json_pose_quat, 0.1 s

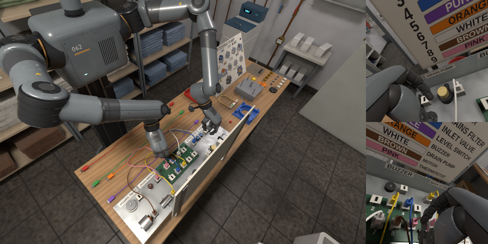R 508 -19 123, 1 5 -100, 90 -44 -1, 2, tips 17 34 122, 25 60 124, 6 44 73, -13 40 66. L 591 230 123, 1 -13 -99, -96 -27 3, 10, tips 16 -28 123, 25 -65 125, 6 -44 74, -13 -40 66. Base. Camera 791 -278 858, -36 49 -79, 75 66 8
{"right": {"position": [0.508, -0.019, 0.123], "rotation": [0.016, -0.849, -0.528, -0.018], "gripper": 0.002, "thumb": [0.017, 0.034, 0.122], "index": [0.025, 0.060, 0.124], "middle": [0.006, 0.044, 0.073], "ring": [-0.013, 0.040, 0.066]}, "left": {"position": [0.591, 0.230, 0.123], "rotation": [0.048, 0.796, -0.602, 0.041], "gripper": 0.010, "thumb": [0.016, -0.028, 0.123], "index": [0.025, -0.065, 0.125], "middle": [0.006, -0.044, 0.074], "ring": [-0.013, -0.040, 0.066]}, "base": [0.000, 0.000, 0.000]}

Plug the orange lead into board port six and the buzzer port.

{"right": {"position": [0.481, -0.064, 0.123], "rotation": [-0.033, -0.837, -0.545, 0.015], "gripper": 0.010, "thumb": [0.017, 0.028, 0.124], "index": [0.025, 0.065, 0.125], "middle": [0.006, 0.044, 0.075]}, "left": {"position": [0.544, 0.258, 0.123], "rotation": [-0.004, 0.799, -0.601, 0.000], "thumb": [0.016, -0.027, 0.123], "middle": [0.006, -0.044, 0.075]}}
